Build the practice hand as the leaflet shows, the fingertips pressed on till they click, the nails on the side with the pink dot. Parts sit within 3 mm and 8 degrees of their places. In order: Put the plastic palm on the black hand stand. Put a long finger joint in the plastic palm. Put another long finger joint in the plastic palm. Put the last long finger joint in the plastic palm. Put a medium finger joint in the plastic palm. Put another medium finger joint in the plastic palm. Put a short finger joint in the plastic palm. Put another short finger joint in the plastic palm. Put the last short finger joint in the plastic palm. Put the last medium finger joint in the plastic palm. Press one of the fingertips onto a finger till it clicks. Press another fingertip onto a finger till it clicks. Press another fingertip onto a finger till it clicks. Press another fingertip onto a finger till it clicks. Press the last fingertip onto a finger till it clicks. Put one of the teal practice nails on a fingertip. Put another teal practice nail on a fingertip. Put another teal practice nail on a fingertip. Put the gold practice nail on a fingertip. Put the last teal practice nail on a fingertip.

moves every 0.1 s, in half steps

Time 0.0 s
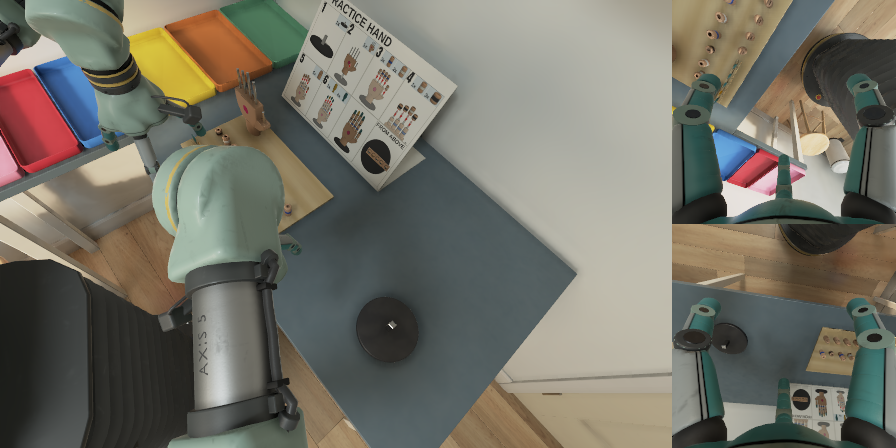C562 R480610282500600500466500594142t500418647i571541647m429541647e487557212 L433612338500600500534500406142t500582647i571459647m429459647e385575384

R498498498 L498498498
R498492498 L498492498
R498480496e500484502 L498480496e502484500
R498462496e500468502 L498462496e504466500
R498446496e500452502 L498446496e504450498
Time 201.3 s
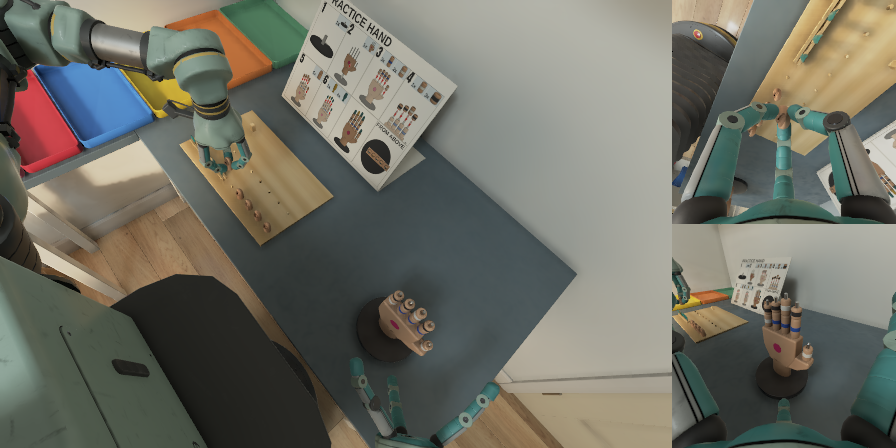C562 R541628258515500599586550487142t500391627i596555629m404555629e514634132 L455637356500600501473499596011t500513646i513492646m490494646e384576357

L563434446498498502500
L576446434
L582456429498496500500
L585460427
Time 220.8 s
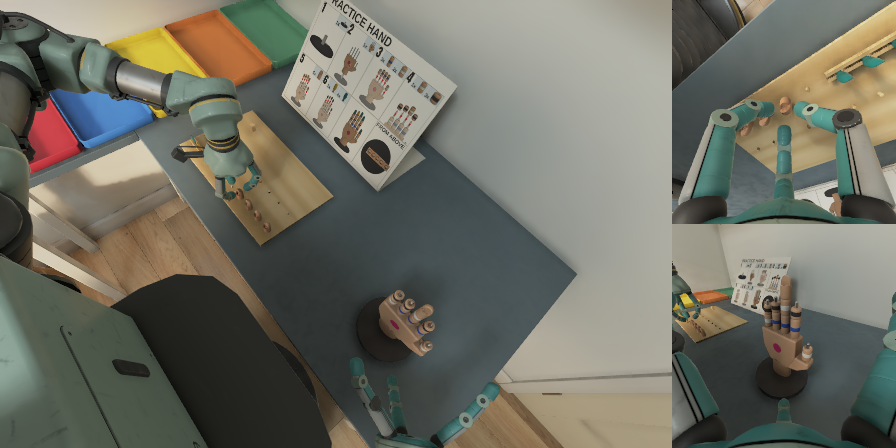C562 R541628258515500599586550487142t500391627i596555629m404555629e514634132 L456654353500600500437500578027t500522646i519490646m481490646e387584357

L500504500
L500510500
L500514500500502500500
L502518500
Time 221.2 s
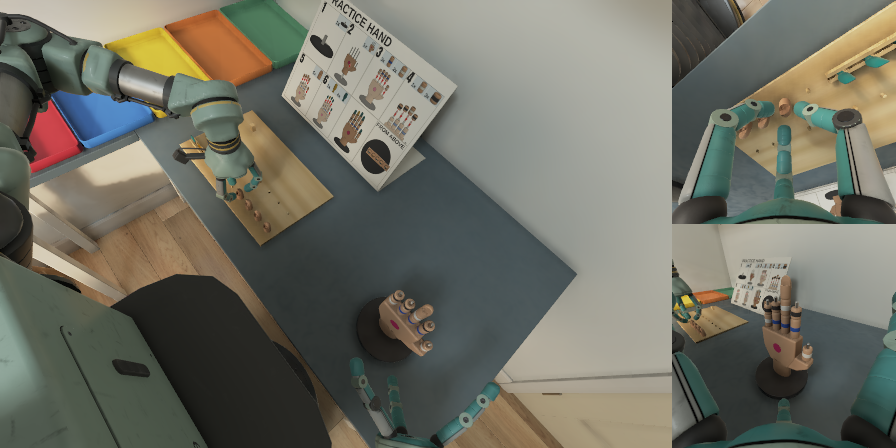C562 R541628258515500599586550487142t500391627i596555629m404555629e514634132 L457656353500600500437500578027t500522646i519490646m481490646e388585357

L502522502
L500520502
L500516500
L500512498
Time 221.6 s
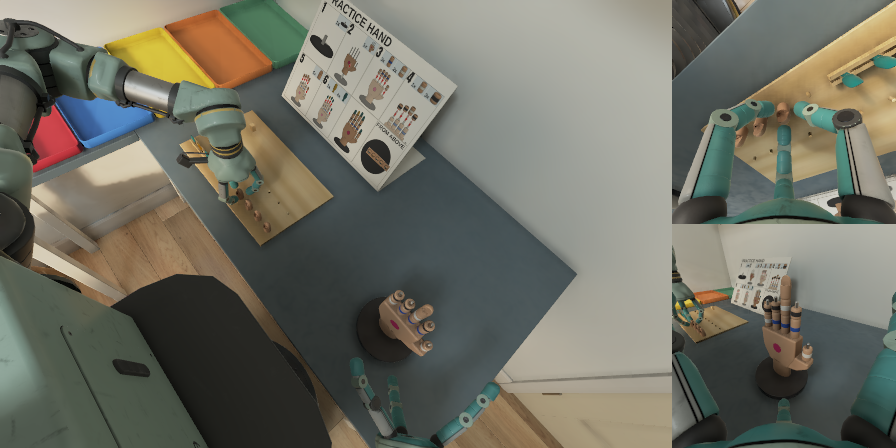C562 R541628258515500599586550487142t500391627i596555629m404555629e514634132 L457660354500600500438500578027t500522646i519490646m481490646e388587357

L500508498
hold
hold
hold
Lt500496500i496502500m504502500
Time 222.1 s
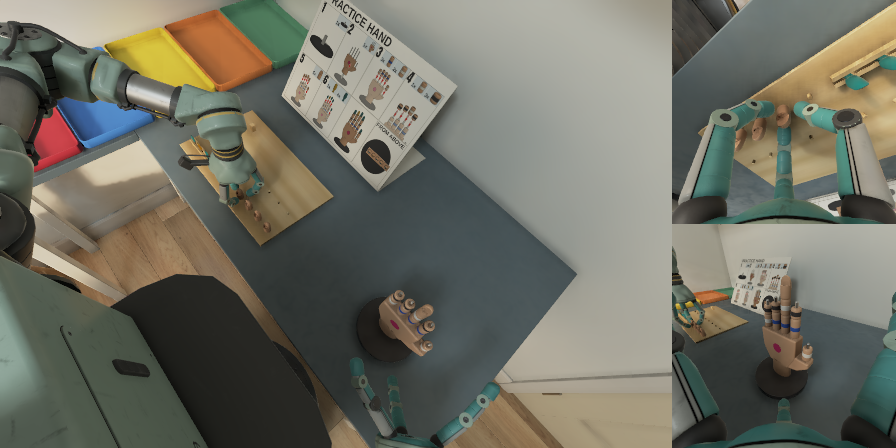C562 R541628258515500599586550487142t500391627i596555629m404555629e514634132 L457662354500600500438500578027t500522646i519490646m481490646e389588357

hold
Lt500496500
Lt500496500i496502500m504502500
Lt500496500i496502500m504502500
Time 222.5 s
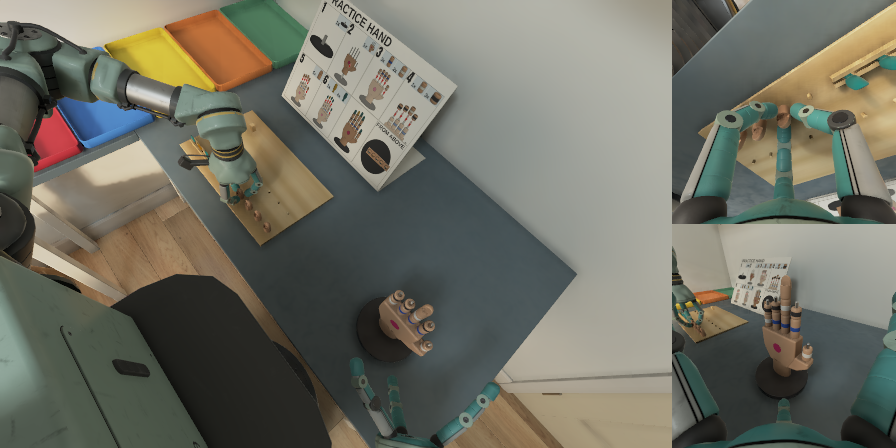C562 R541628258515500599586550487142t500391627i596555629m404555629e514634132 L457662354500600500438500578017t500516646i514492646m486492646e389588357

Lt500496500m504502500
Lt500501500i501500500m504502500
Lt500497499i496503498m504502498
Lt500492496i488507494m511506494
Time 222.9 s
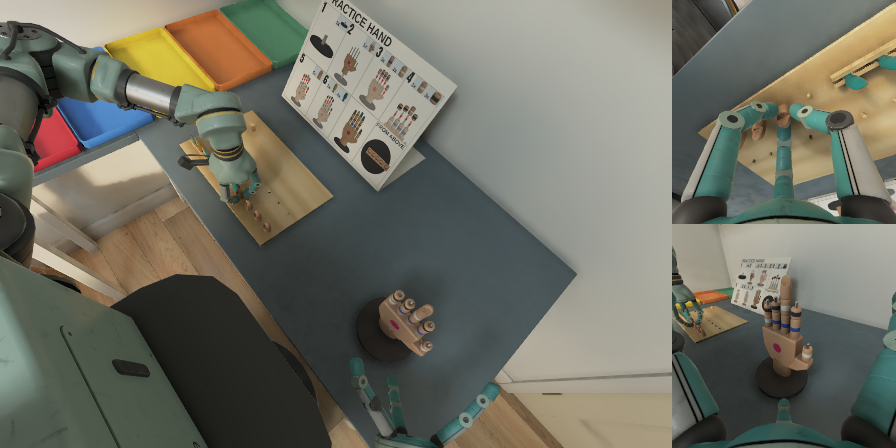C562 R541628258515500599586550487142t500391627i596555629m404555629e514634132 L457661354500600500438500578014t500516646i514493647m488493647e389588357

Lt500489495i485508492m512507492
hold
Li488507493
hold
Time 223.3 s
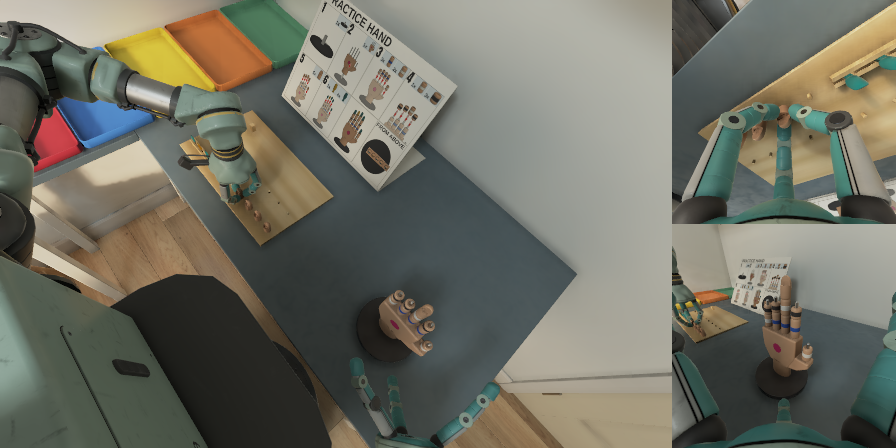C562 R541628258515500599586550487142t500391627i596555629m404555629e514634132 L457662354500600500438500578011t500515646i512493646m489494646e389588357

hold
L500492500m510506494
L500488500
L500478500
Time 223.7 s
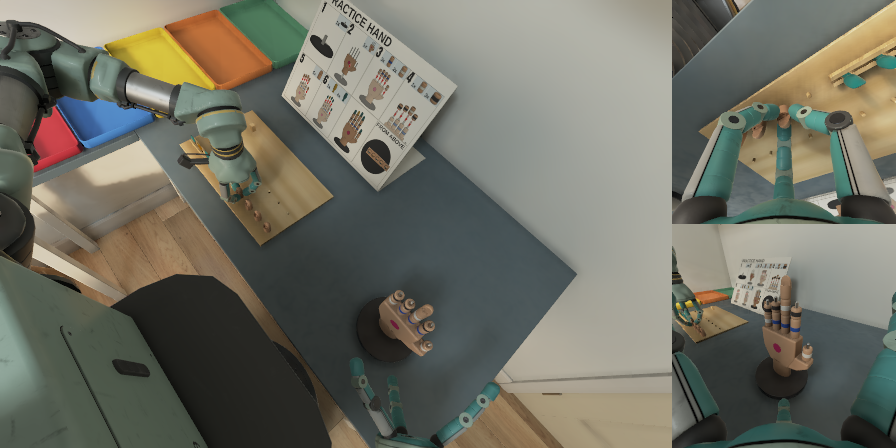C562 R541628258515500599586550487142t500391627i596555629m404555629e514634132 L457660354500600500438500578011t500515646i512493646m489494646e389587357

L500470498
L500458498
L500450498
L502438496
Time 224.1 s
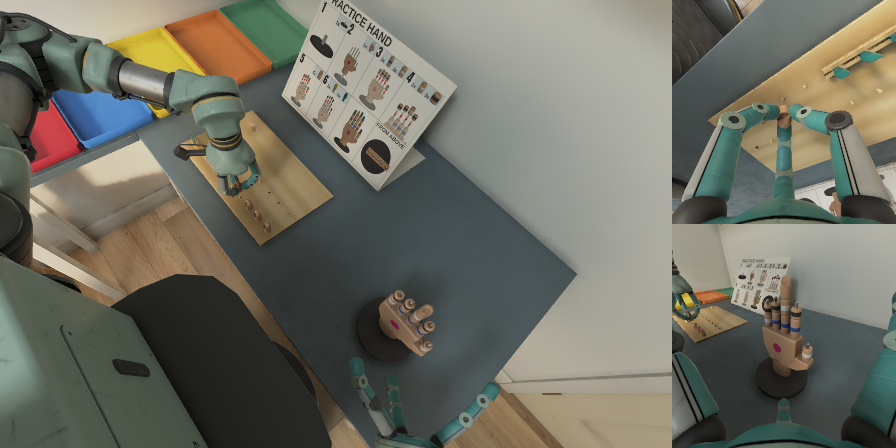C562 R541628258515500599586550487142t500391627i596555629m404555629e514634132 L457653354500600500438500578011t500515646i512493646m489494646e388585357

L506430492t500490495i489508493
L513422489
L523418483
L540420468
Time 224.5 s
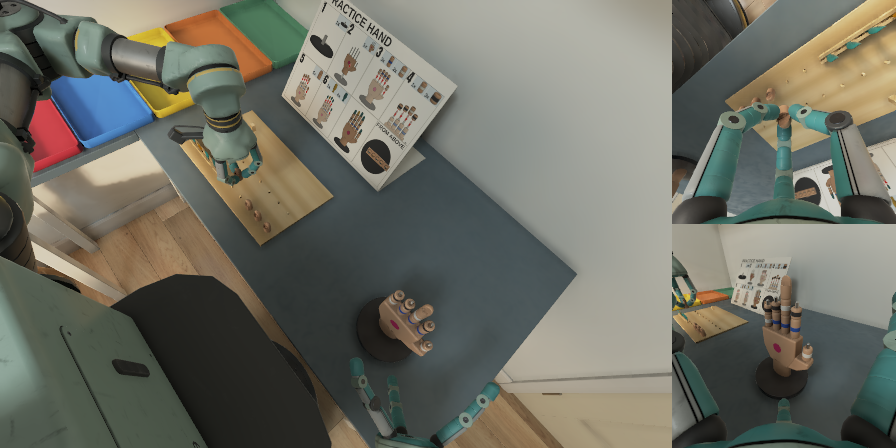C562 R541628258515500599586550487142t500391627i596555629m404555629e514634132 L460638352500600500438500578011t500515646i512493646m489494646e390581359

L555424451500500500500
L570436440t500488494i487510492m512507493
L578448435500498500500t500490495i489509493m510506494
L582456431e621492519
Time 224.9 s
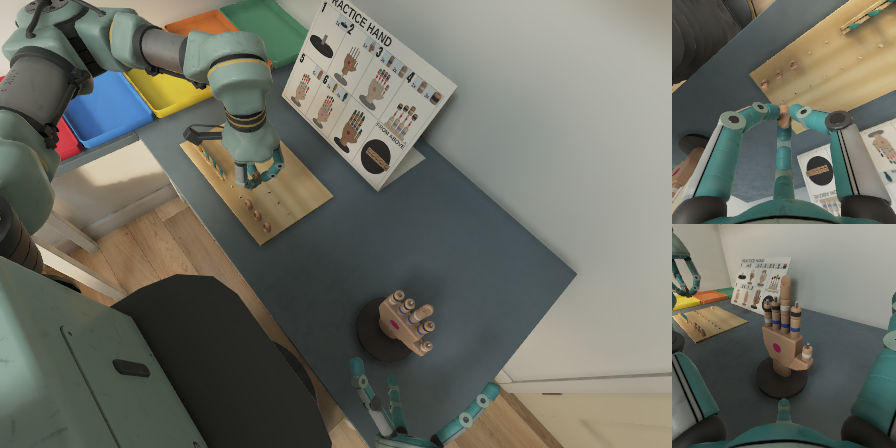C562 R541628258515500599586550487142t500391627i596555629m404555629e514634132 L474627341500600500437500578011t500515646i512493646m489494646e406580363

L586458431
L588460431
L588462429500498500500
L584464429
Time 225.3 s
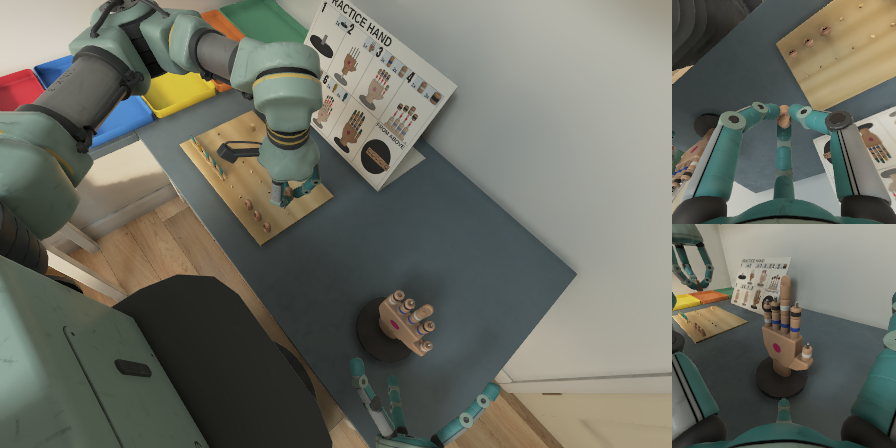C562 R541628258515500599586550487142t500391627i596555629m404555629e514634132 L491620328500600500437500577011t500515646i512493646m489494645e430578365

L582464429500498498500
L582460431
L584460431
L586464429500498500500
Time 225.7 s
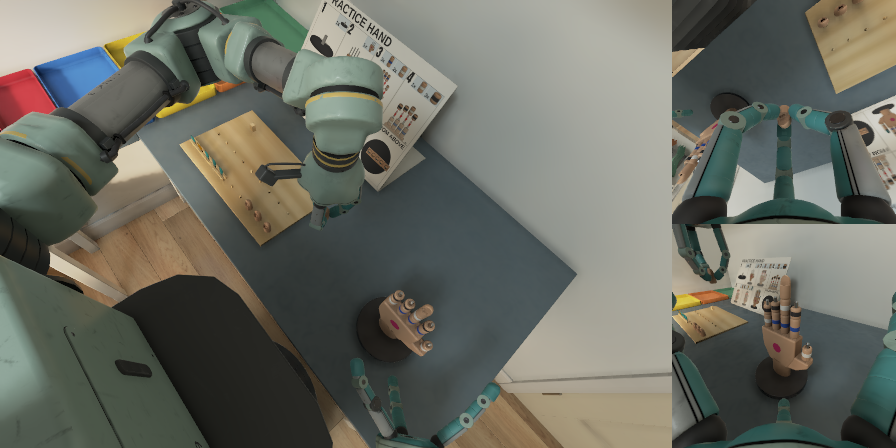C562 R541628258515500599586550487142t500391627i596555629m404555629e514634132 L507613315500600500436500577011t500515646i512493646m489494645e453574360

L587472427
L583476427
L577478426
L570482428498498498500i489509493m509506495
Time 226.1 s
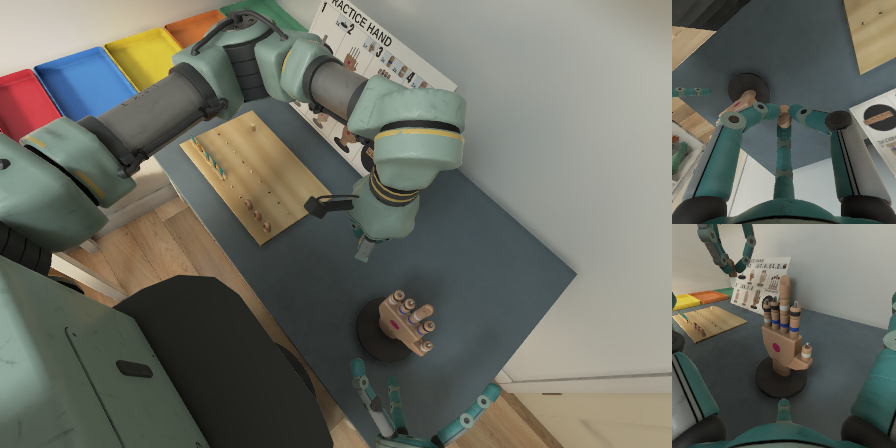C562 R541628258515500599586550487142t500391627i596555629m404555629e514634132 L523609301500600500435499576011t500515646i512493646m489494645e473570350

L564486430e572478444
L554492435e561484448
L548498441
L541504448500498498500
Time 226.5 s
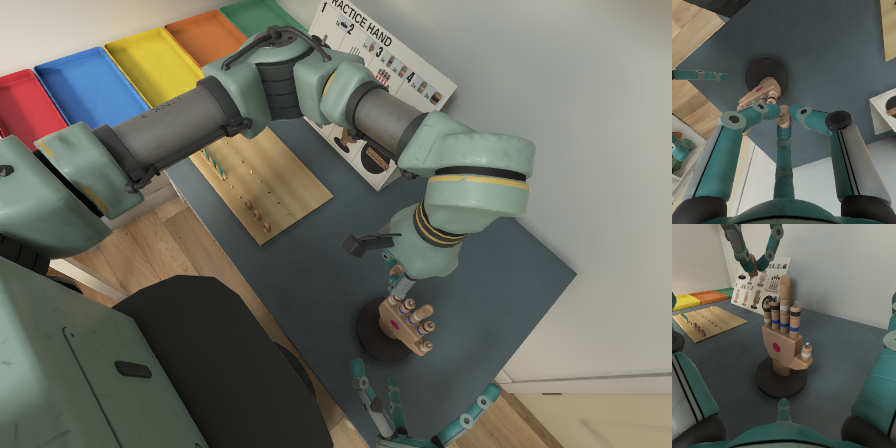C562 R541628258515500599585550487142t500391627i596555629m404555629e514634132 L534609289500600500435500576011t500515646i512494646m489494645e486567340

L539504454
L534504462
L528506470
L515512479
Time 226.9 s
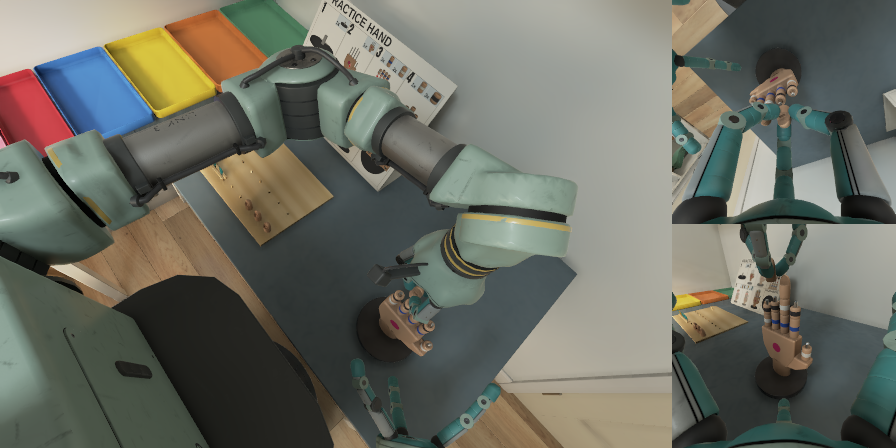C562 R541628258515500599586550487142t500391627i596555629m404555629e514634132 L541610282500600500434500575011t500515646i512494646m489494645e493567332

L505516486
L498514494
L496510498t501489494m508506495
hold
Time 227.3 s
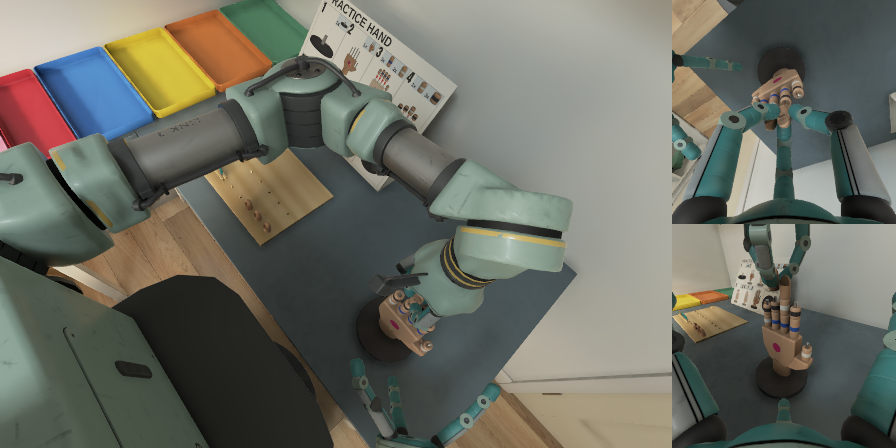C562 R541628258515500599586550487142t500391627i596555629m404555629e514634132 L541613281501600500434500575011t500515646i512494646m489494645e494569331

hold
L498498500
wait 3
Lt501489495m507506496
L494498502
hold
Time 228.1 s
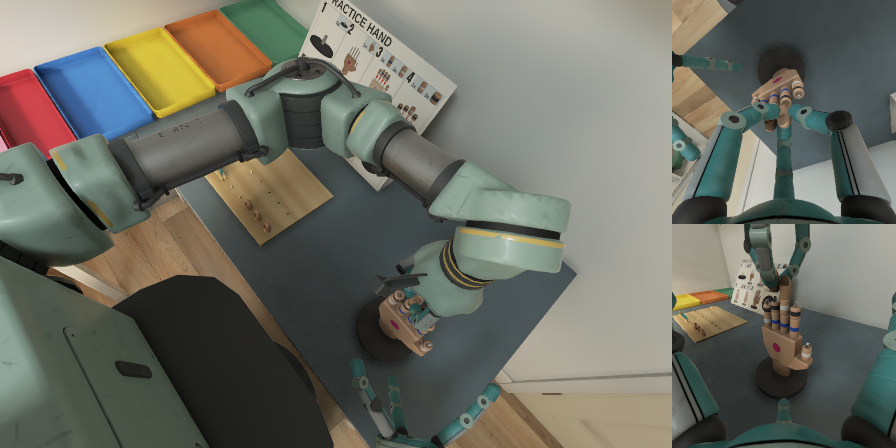C562 R541628258515500599586550487142t500391627i596555629m404555629e514634132 L541613281501600500434500575011t500515646i512494646m489494646e494570331

hold
L496496502
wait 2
L498500500
L498500500500498500500
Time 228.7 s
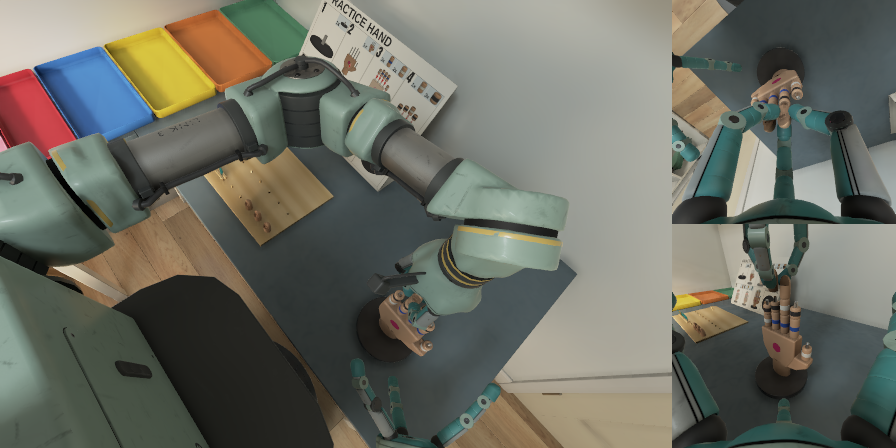C562 R541628258515500599586550487142t500391627i596555629m404555629e514634132 L541613281501600500434500575011t500515646i512494646m489494646e493570331

L498502502
L498502502
L498502502500498500500
L498502500
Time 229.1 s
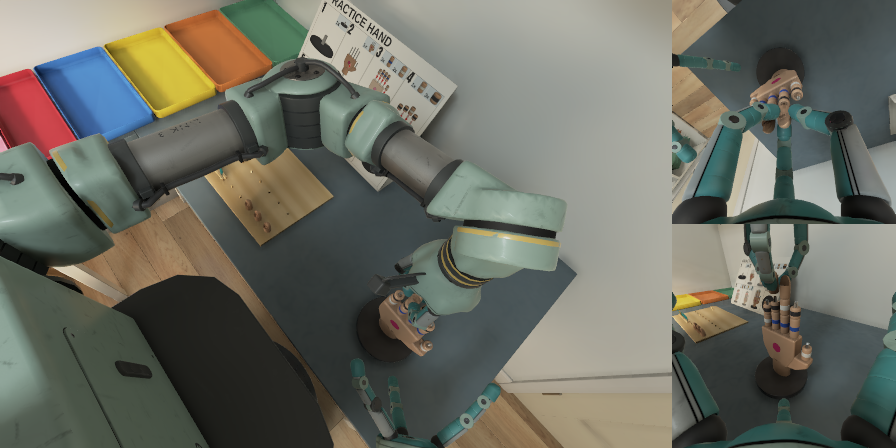C562 R541628258515500599586550487142t500391627i596555629m404555629e514634132 L541614282500600500433500574011t500515646i512494646m489494646e493570331

L498500500
hold
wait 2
L498500500t501488494m506506496
hold
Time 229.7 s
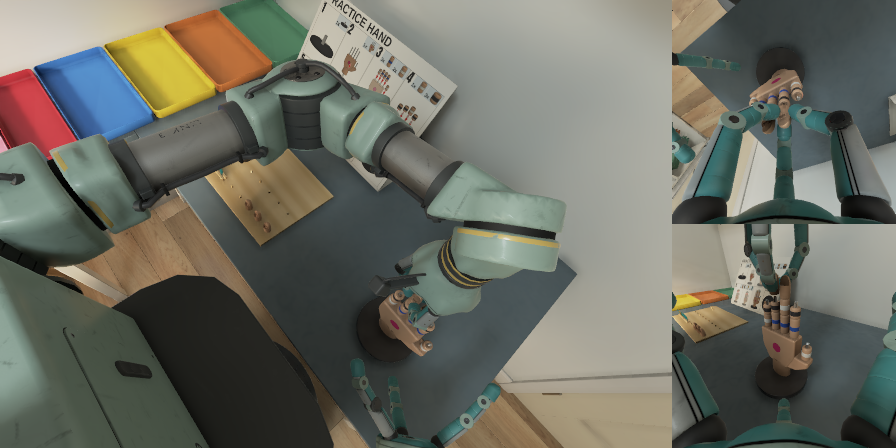C562 R541628258515500599586550487142t500391627i596555629m404555629e514634132 L541614282500600500433500574011t500515646i512494646m489494646e493571331

L498502500
L498502500
L498504500
hold
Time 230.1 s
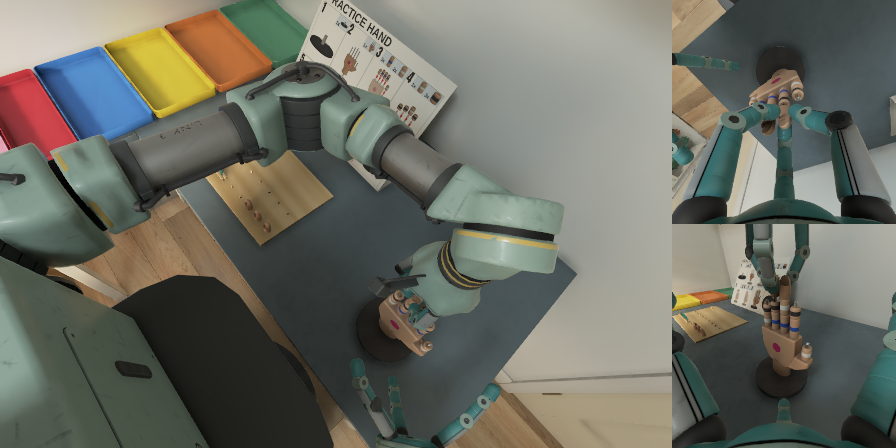C562 R541628258515500599586550487142t500391627i596555629m404555629e514634132 L541615282500600500433500574011t500514646i512494646m488494646e493571331

L496502500
L496504502
L498504502
L498504502
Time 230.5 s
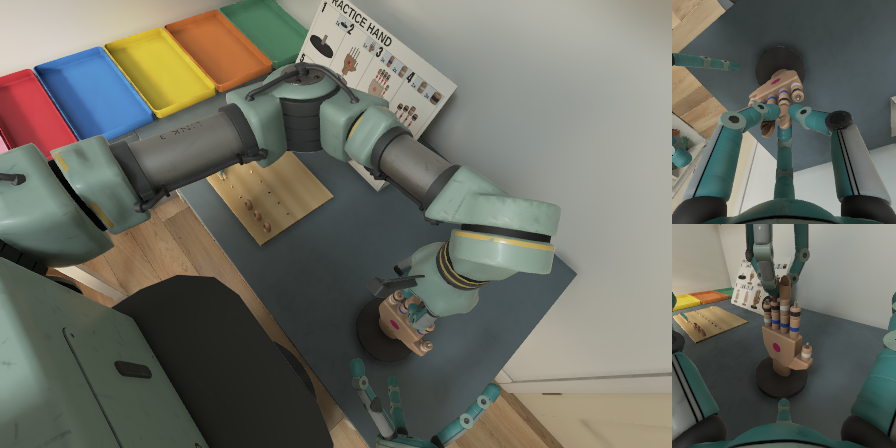C562 R541628258515500599586550487142t500391627i596555629m404555629e514634132 L541616282500600500433500574011t500514646i512494646m488494646e493572331

L498498500t501487493i487511491m510507494
L496496500t501486493
Lt501486493
Lt501486493
Lt501487493m511507494
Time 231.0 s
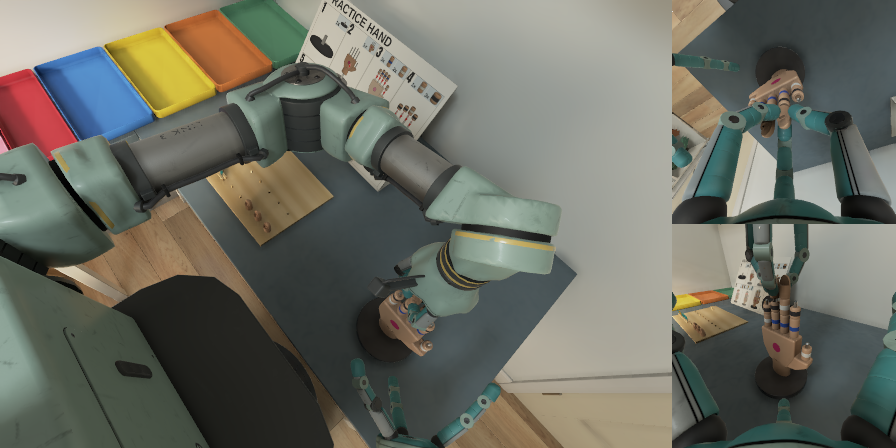C562 R541628258515500599586550487142t500391627i596555629m404555629e514634132 L541616282500600500433500574011t500514646i512494645m488494646e493572331

hold
hold
L498500500t501486493i486511491
Lt501486492m512508493
L496502500t501485492i486512490
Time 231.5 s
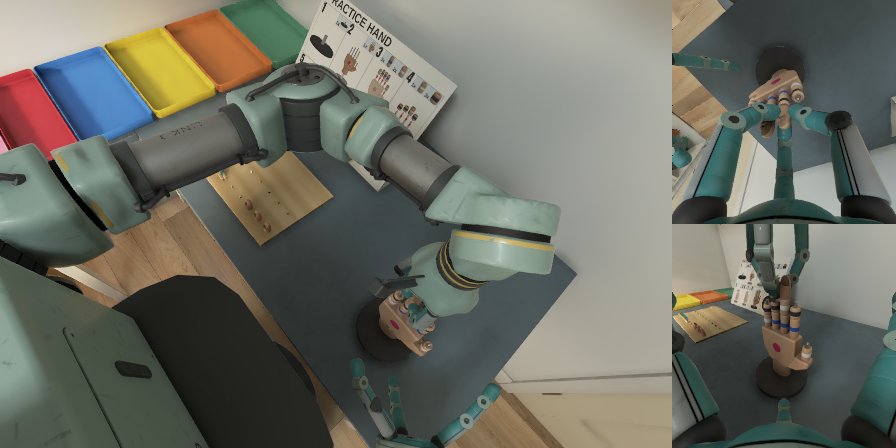C562 R541628258515500599586550487142t500391627i596555629m404555629e514634132 L541616282500600500433500574011t500514645i512494645m488494646e493572331

Lt501485492i485513490m514509492
L496502500t501485492
L496504500t501485492
Lt501485492
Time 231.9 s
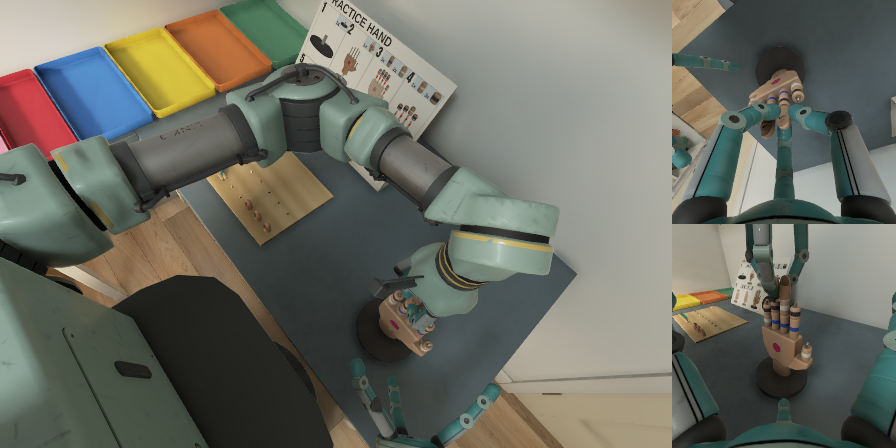C562 R541628258515500599586550487142t500391627i596555629m404555629e514634132 L541616282501600500433500574010t500514645i512494645m489494646e493572331

L498506502
L498506502
L496508502
L496508500
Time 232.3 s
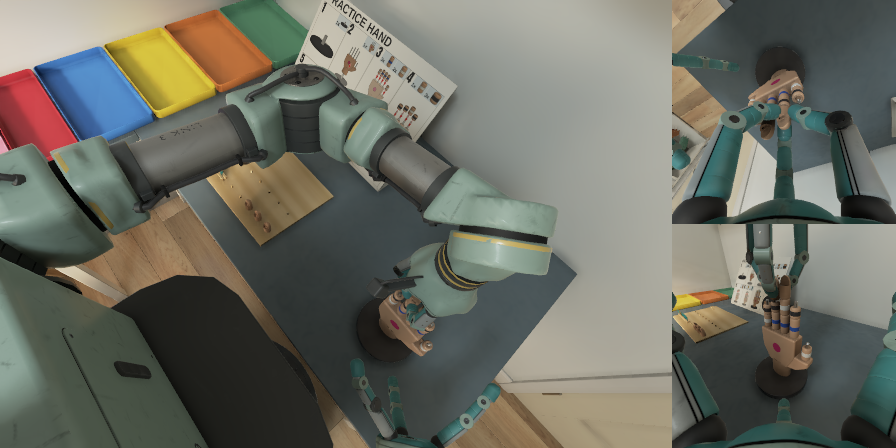C562 R541628258515500599586550487142t500391627i596555629m404555629e514634132 L541617282501600500433500574010t500514645i512495645m489494646e493572331

L498510500
Lt501485492i484510490
L498508502
L496508502
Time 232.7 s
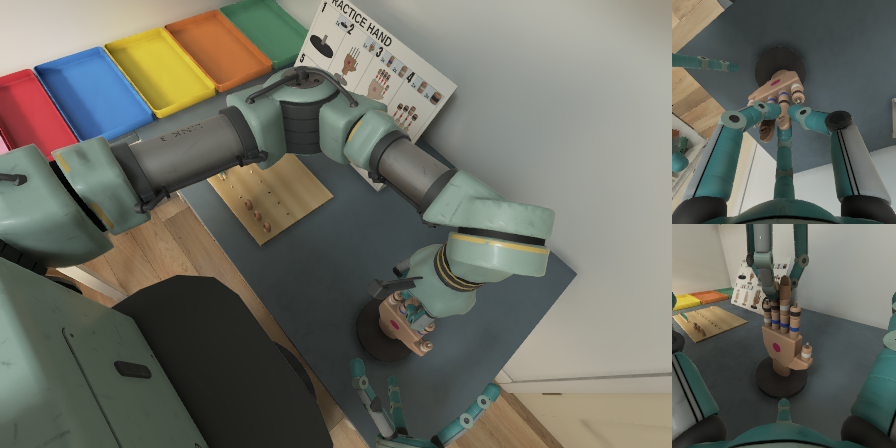C562 R541628258515500599586550487142t500391627i596555629m404555629e514634132 L541618282500600500433500574010t500514645i512495645m489494646e493573331

L496508502
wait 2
L498506500
L498504500t501486493i483510490
L498502500t501486493
L498500500t501486493i483509490
L498498500t501486492
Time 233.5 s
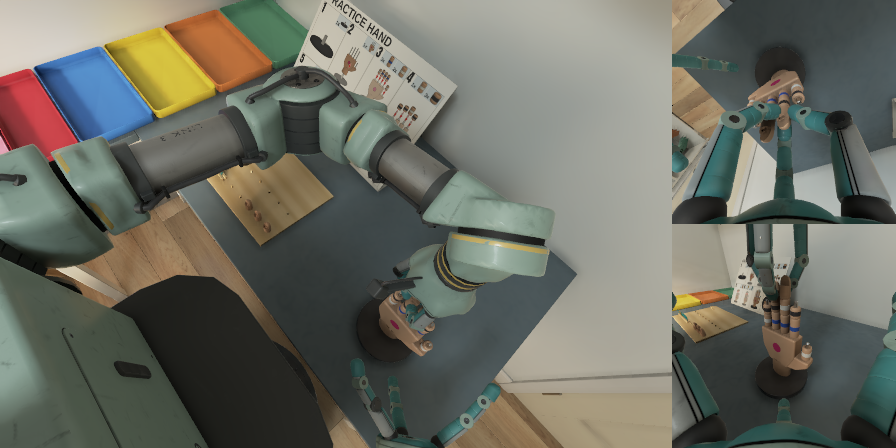C562 R541628258515500599586550487142t500391627i596555629m404555629e514634132 L541618282500600500433500574010t500514645i512494646m488494646e493573331

L498496500t501486492m514509491
L496496500t501486492
L496494500t501486492
Lt501486492
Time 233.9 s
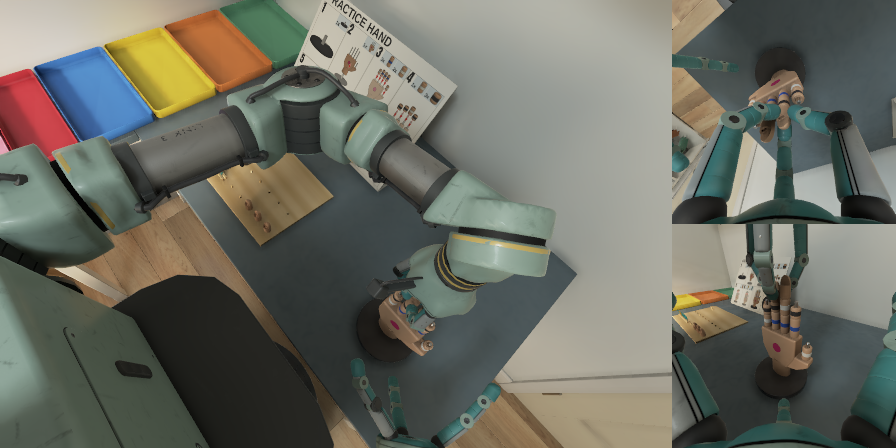C562 R541628258515500599586550487142t500391627i596555629m404555629e514634132 L541617282500600500433500574010t500513645i512494646m488494646e493573331

Lt501486493
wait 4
L496498500
hold
hold
hold
Lt501493497i491505496m508505496
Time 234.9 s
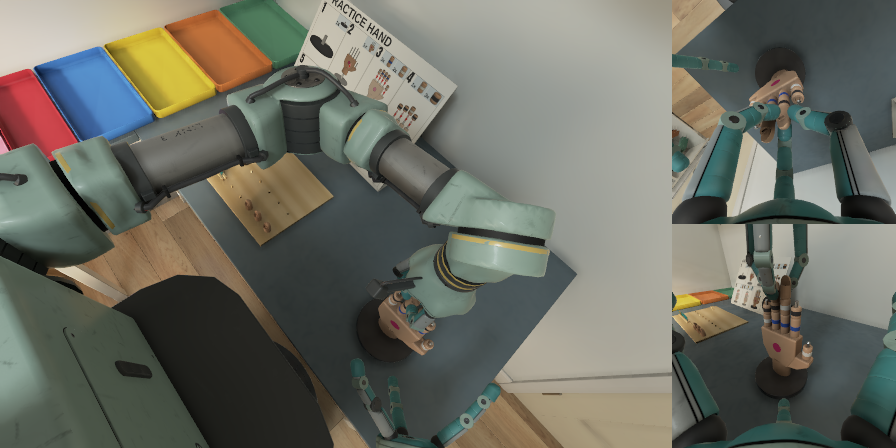C562 R541628258515500599586550487142t500391627i596555629m404555629e514634132 L541617282500600500433500574011t500513645i512494646m488494646e493573331

Lt500500499i499500500m501500500
Lt500501500i501499500m499499500
Lt500503500i502499500m498499500
Li503499500m497499500
Lt500502500
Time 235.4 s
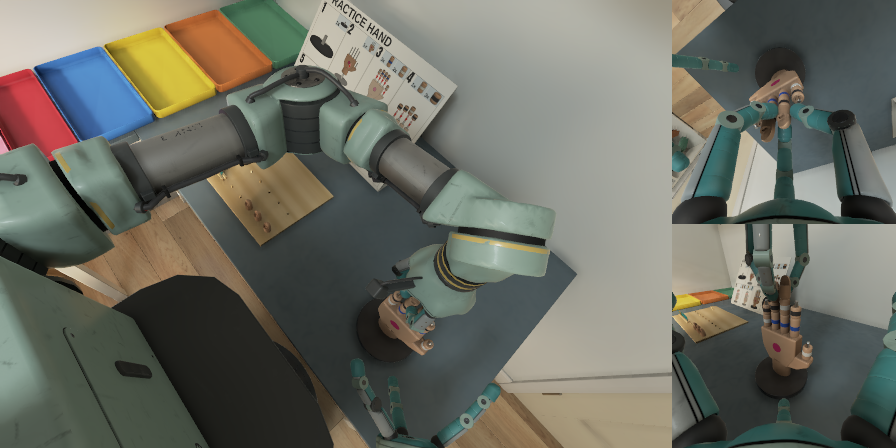C562 R541628258515500599586550487142t500391627i596555629m404555629e514634132 L541617282500600500433500574017t500517646i515492646m485493646e493573331

Li501499500
Lt500501500i501499500m498498500
Lt500502501i501499500
Li502499500m499498500
hold
Lt500501500
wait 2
L498492502t500502500i501499500m498499500
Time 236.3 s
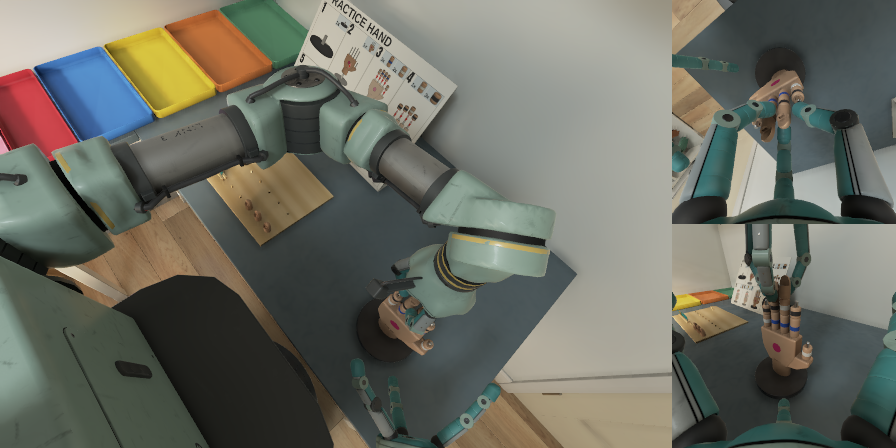C562 R541628258515500599586550487142t500391627i596555629m404555629e514634132 L541617282500600500433500574023t500520646i517490646m483491646e493573331

L498484502
L498472500i501499500
L498462500
L496448498
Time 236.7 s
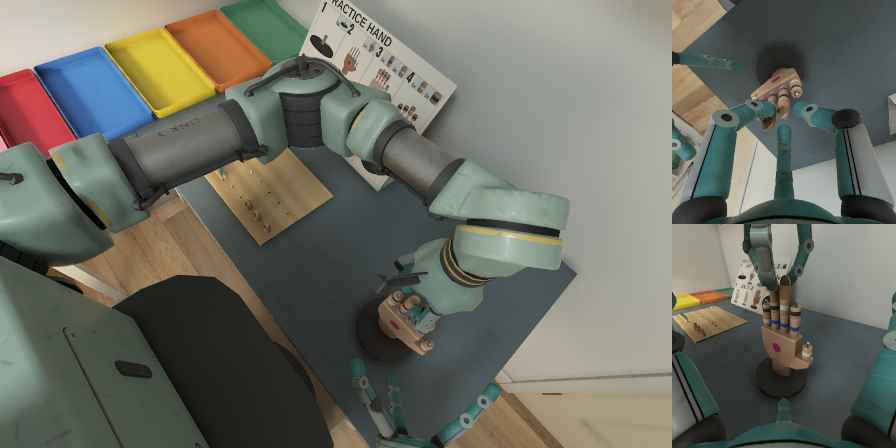C562 R541628258515500599586550487142t500391627i596555629m404555629e514634132 L541612282500600500433500574026t500521646i518489646m481490646e493570331

L494438502
L479442519
L459454542
L438478564
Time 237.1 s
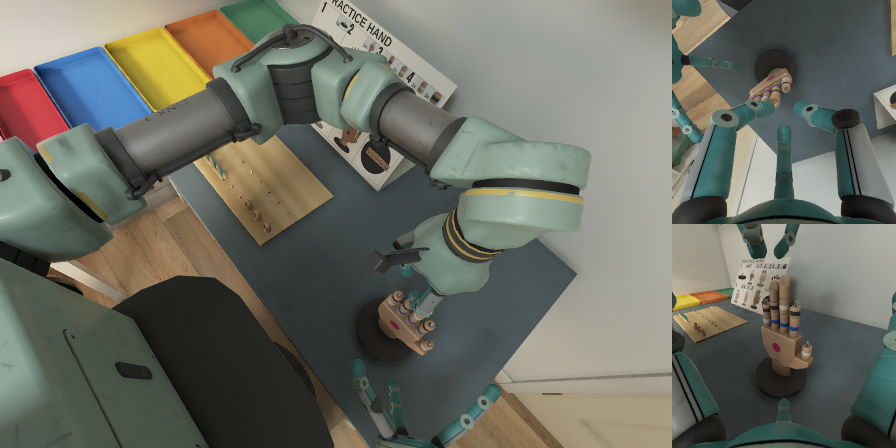C562 R541628258515500599586550487142t500391627i596555629m404555629e514634132 L537603286501600500433500574026t500521646i518489646m481490647e491562334

L423500577500502500500
L417516583
L417522581500502500500
L417526575
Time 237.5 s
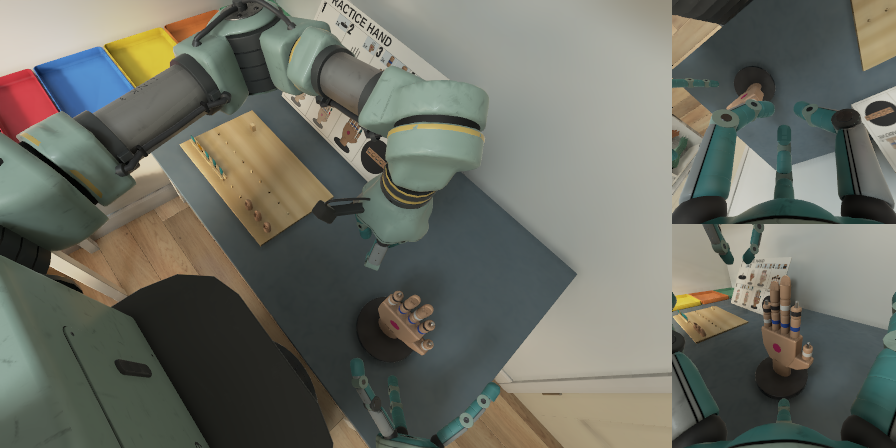C562 R541628258515500599586550487142t500391627i596555629m404555629e514634132 L522606302501600500434501575027t500521646i518489646m481490647e476565348

L416532571500502502500
L412538565500502502500
L412542561e401538546
Re502502502 L412546561500502500500e397542540
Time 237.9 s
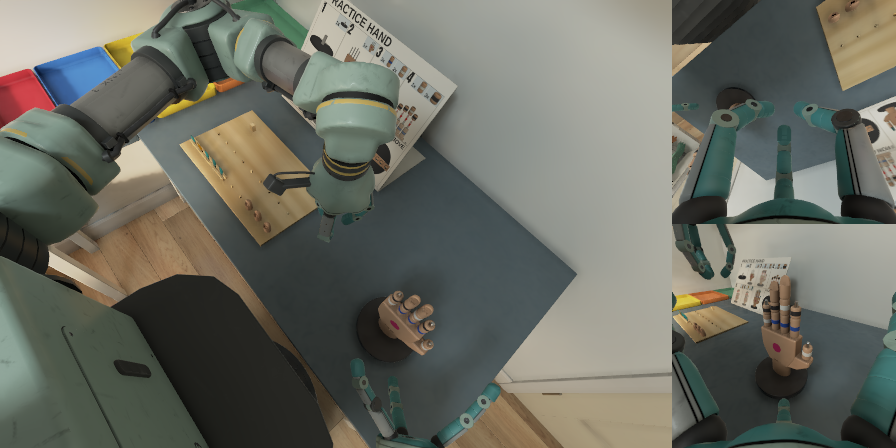C562 R541628258515500599586550487142t500391627i596555629m404555629e515633132 L506613314501600500435501576027t500521646i518489646m481490647e457570358

L414546563500504500500
L414548565
L414546565
L414546565
